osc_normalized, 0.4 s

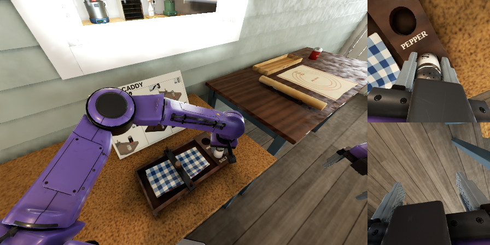R 400 -450 141, 0 1 -100, 91 41 1, 94. L 509 -79 53, 21 1 -98, 5 -100 0, 41. Base. Camera 130 13 574, 70 12 -70, 17 -99 0

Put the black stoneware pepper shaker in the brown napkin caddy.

[0.000, 0.000, 0.000, 0.000, 0.000, 0.000, -0.99, 0.003, -0.004, 0.004, -0.002, 0.005, 0.000, -0.24, 0.000, 0.000, 0.000]
